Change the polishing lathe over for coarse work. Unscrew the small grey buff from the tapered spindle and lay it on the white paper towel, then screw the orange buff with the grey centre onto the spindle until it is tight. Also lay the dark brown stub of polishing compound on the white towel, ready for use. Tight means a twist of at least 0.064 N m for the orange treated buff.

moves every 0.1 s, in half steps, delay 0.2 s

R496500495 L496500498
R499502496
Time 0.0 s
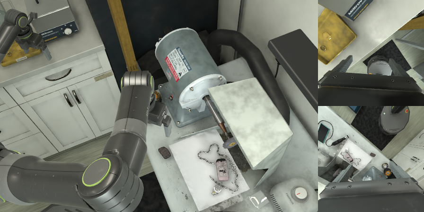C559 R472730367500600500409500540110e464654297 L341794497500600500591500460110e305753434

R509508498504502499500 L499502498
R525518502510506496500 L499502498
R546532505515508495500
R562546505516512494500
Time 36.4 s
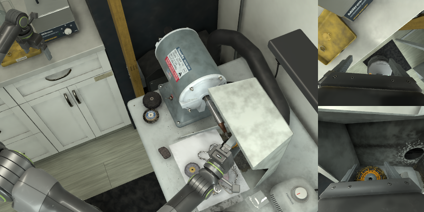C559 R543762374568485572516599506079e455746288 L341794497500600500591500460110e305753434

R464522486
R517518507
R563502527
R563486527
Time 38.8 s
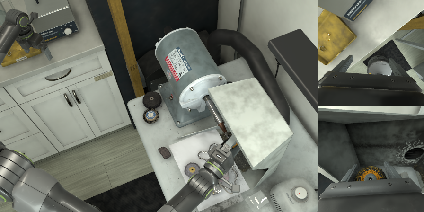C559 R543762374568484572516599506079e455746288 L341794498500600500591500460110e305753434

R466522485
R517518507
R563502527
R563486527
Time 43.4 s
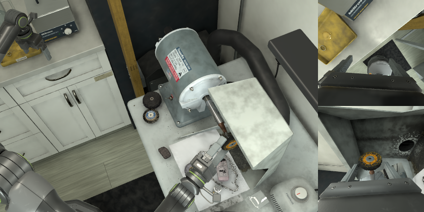C559 R530765369568484572516599506079e449745278 L340794497500600500591500460110e305753434

R537500513
R566490525
R551484519
R510480505
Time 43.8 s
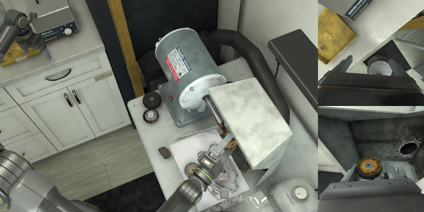C559 R536765372568484572516598506079e452747284 L340793497500600500591500460110e305753434

R456490483
R416504464
R404514459
R412518465
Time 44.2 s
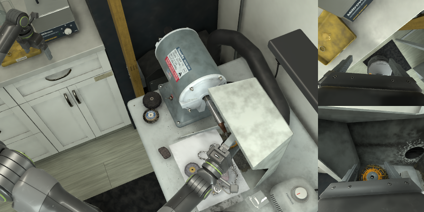C559 R540762373568485572516599506079e454744284 L341794498500600500591500460110e305753434

R441518477 L498502501
R472514489
R490508498
R497504500
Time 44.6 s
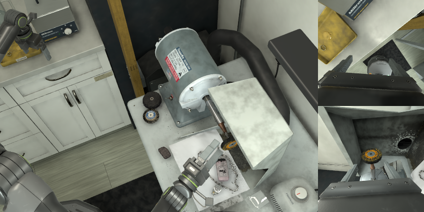C559 R522766366568485571516599506079e446744272 L340793497500600500591500460110e305753434

hold
hold
R496500498
hold
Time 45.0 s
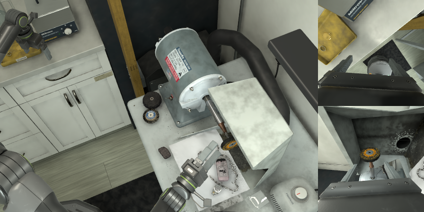C559 R522767366568485571516599506079e445744272 L341794497500600500591500460110e305753434

R496502498
R486504496497502497500
R474510494493504495500
R462518496485510489500
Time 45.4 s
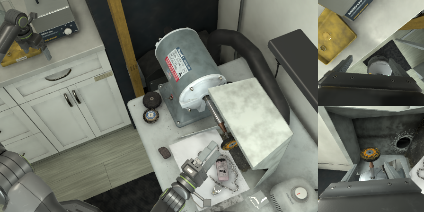C559 R521767365568485572516599506079e445745272 L341794497500600500591500460110e305753434

R454524502477516483500
R453528509472518482500
R455530512467518483500
R455530512463516485500
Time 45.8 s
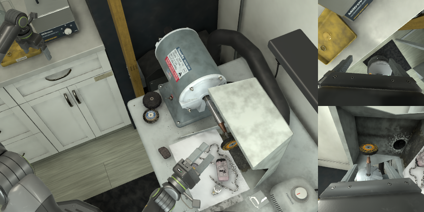C559 R514771365572487568524597494079e440749271 L341793497500600500591500460110e305753434

R454530514461514486500
R452530515460512487500
R452530515458510488500
R452532515457506490500
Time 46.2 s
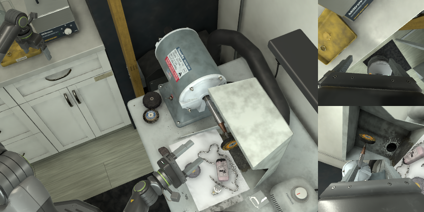C559 R504777368580496560532588465079e430757272 L341794497500600500591500460110e305753434

R452532515455502491500
R452532515454500492500
R451534513452498494500
R449534515451492492500
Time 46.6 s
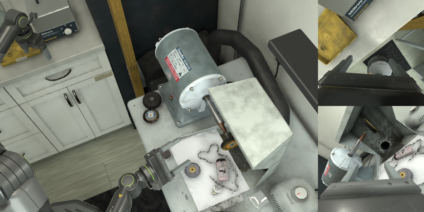C559 R494784372583509555535569437079e420765275 L340794497500600500591500460110e305753434

R449534515449488493500
R448532513449486493500
R446534515449482493500
R449534518452478494500
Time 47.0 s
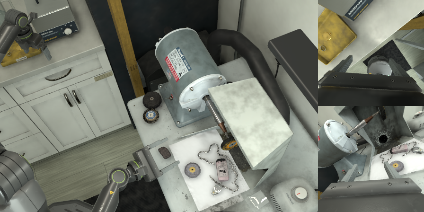C559 R483791376581525553541540418079e411770279 L340794497500600500591500460110e305753434

R457534521458476494500
R483536523469482495500
R508540525482490497500
R518534521
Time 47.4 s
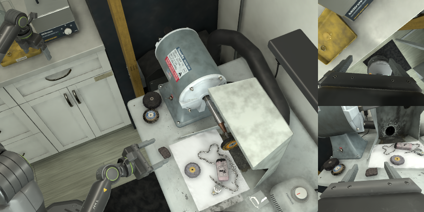C559 R473799380575540553555507417079e403774283 L340794497500600500591500460110e305753434

R517524514
R510512505
hold
hold
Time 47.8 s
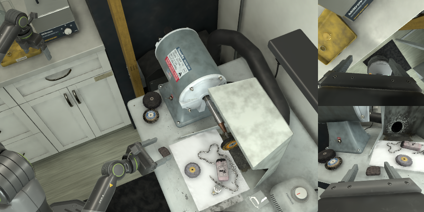C559 R476806385573544553559500419079e405776289 L341794497500600500591500460110e305753434

hold
hold
hold
R500506497
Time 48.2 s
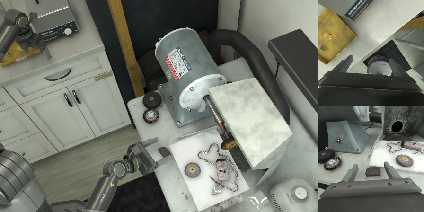C559 R476806385573544553559500419079e406776289 L340794497500600500591500460110e305753434

R503512495500502500500
R503518495
R502522496500502500500
R500520497
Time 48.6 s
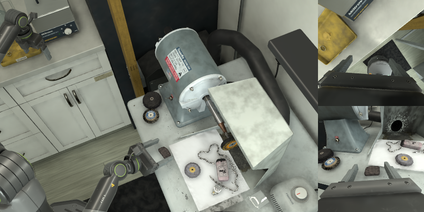C559 R477808384573544552558500419079e406776289 L340794497500600500591500460110e305753434

R499514498
R497508497
hold
R499502498
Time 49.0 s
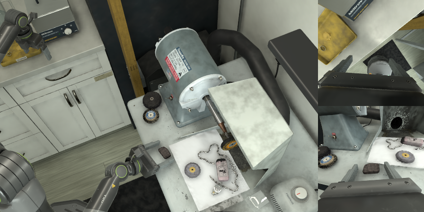C559 R477811384573544552557500418079e405777290 L340794497500600500591500460110e305753434

hold
R499500498500500500460
R499500498500500500460
R499502498500500500460
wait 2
R497500500500500500460
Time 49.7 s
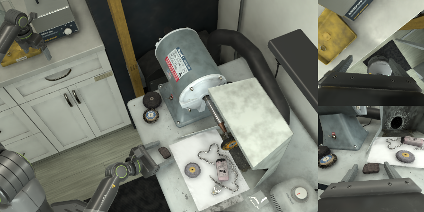C559 R477812384573544552558500418079e405777290 L340794497500600500591500460110e305753434

R497500500500500500460
R499500498500500500490
R499500498500500500490
R499500498500500497490
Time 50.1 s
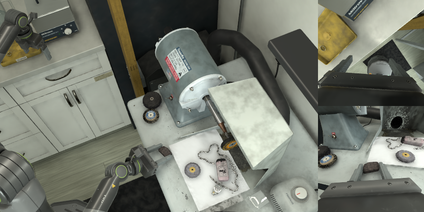C559 R477811384573544552557500418048e405777290 L340794497500600500591500460110e305753434

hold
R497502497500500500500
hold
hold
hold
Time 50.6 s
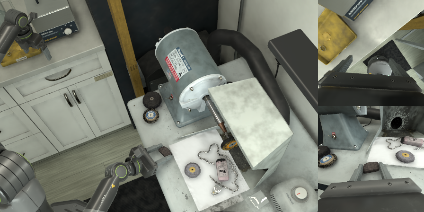C559 R477811384574544552558500418048e405777290 L340794497500600500591500460110e305753434

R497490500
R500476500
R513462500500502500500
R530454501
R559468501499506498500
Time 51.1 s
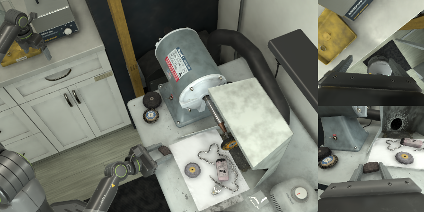C559 R477809384574544552558500418048e406776290 L340794497500600500591500460110e305753434

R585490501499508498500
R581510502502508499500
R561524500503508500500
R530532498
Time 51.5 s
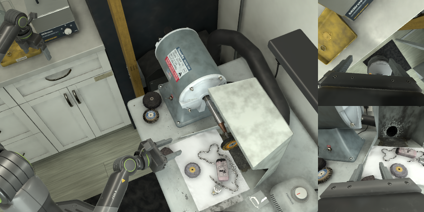C559 R490802384576544548554499416049e420773290 L340794497500600500591500460110e305753434

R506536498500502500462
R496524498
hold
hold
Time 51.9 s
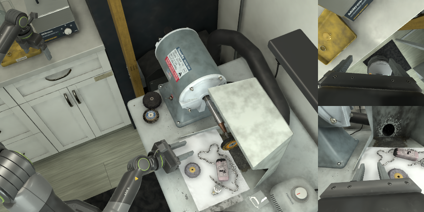C559 R499809385577544546551500414038e424773294 L341794497500600500591500460110e305753434

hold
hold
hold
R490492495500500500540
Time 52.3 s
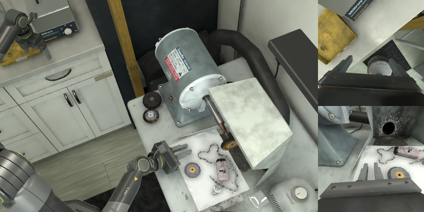C559 R498810385577544546551500414011e423773295 L340794497500600500591500460110e305753434

R482486492500498500540
R465484490500490500540
R448484495502480499540
R435490501502468499540
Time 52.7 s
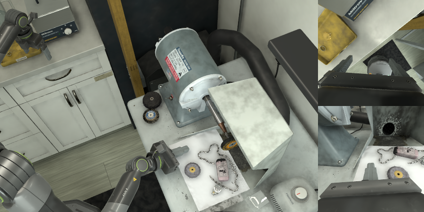C559 R497808384577544546552500414000e423772293 L341794497500600500591500460110e305753434

R429498506500460500540
R441502506500466500540
R461502504500476500500
R479502503
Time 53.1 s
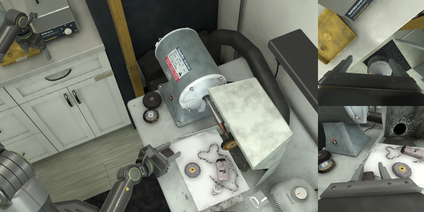C559 R484806384565544562569500428051e418770284 L340794497500600500591500460110e305753434

hold
hold
hold
hold
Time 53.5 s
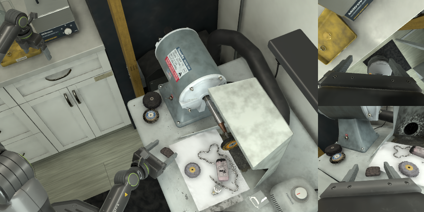C559 R478806385558544569576500435077e417769281 L341794497500600500591500460110e305753434

R500506497497498503500
R502512496493496504500
R503518497493496504500
R503524497494498505500
R500520497
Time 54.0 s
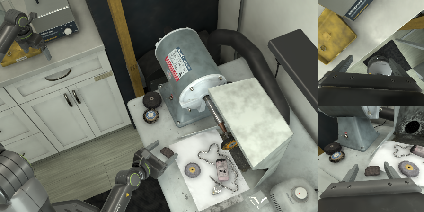C559 R479807384556547568577500437077e419769281 L340794497500600500591500460110e305753434

R497514497
R496508498
hold
hold
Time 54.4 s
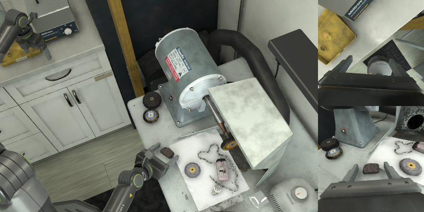C559 R479811384554550568578500437077e419769282 L341794497500600500591500460110e305753434

hold
R499500498500500500460
R499500498500500500460
R497500500500500500460
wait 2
R499502498500500500460
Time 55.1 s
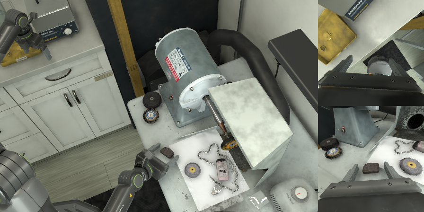C559 R479812384554550567578500437077e419769282 L341794497500600500591500460110e305753434

R499502498500500500460
R499502498500500500490
R499502498500500500490
R499502498500500500490
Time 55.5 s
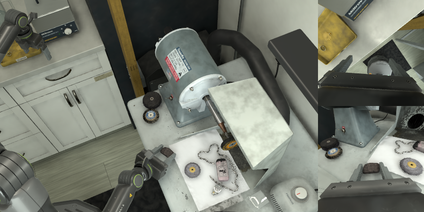C559 R479812384554550568578500437049e419769282 L340794497500600500591500460110e305753434

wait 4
R499492498
R499480498
R510462499499504498500
R524452500499512498500
R554466504500530500500
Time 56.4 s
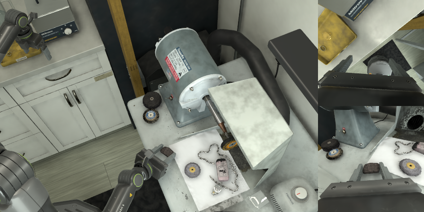C559 R479810384554550567578500437049e420768281 L341794497500600500591500460110e305753434

R579488503500542500500
R574508503502540499500
R551524501502532499500
R523534499502518499500
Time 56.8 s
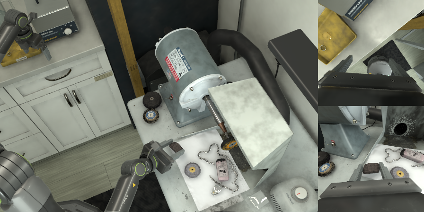C559 R491803385566551555564500423049e427768287 L340793497500600500591500460110e305753434

R505534496
R497524497
R497512500500500500490
R497506500500500500490
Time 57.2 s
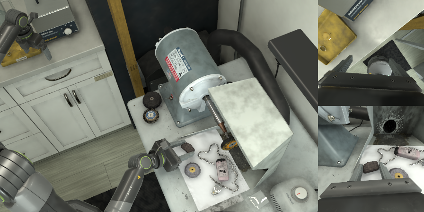C559 R498809385574550545552500415048e426771294 L341794497500600500591500460110e305753434

R497504500500500500490
hold
hold
hold
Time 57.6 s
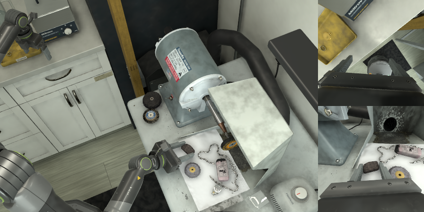C559 R498811385574550545552500415047e425772295 L341794497500600500591500460110e305753434

hold
R499500498500500500532
hold
hold
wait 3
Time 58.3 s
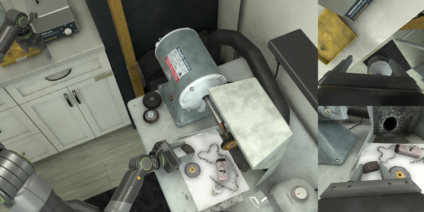C559 R498811385574550545552500415053e426772295 L341794497500600500591500460110e305753434

hold
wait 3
R497498500
R497496500
R496484498
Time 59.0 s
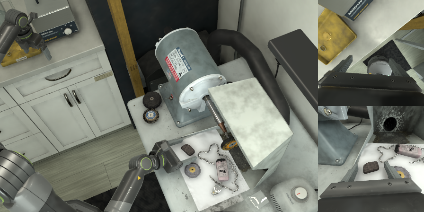C559 R498811385574550545552500415079e426772295 L341794497500600500591500460110e305753434

R495466497
R484448490
R467434481
R454426474
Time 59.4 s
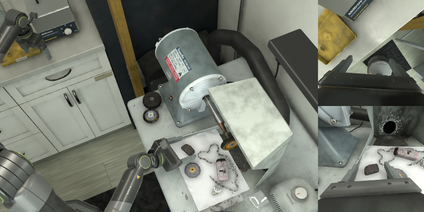C559 R498805384574550545552500415079e427771293 L341794497500600500591500460110e305753434

R443422467
R445432471
R458452478
R475472487
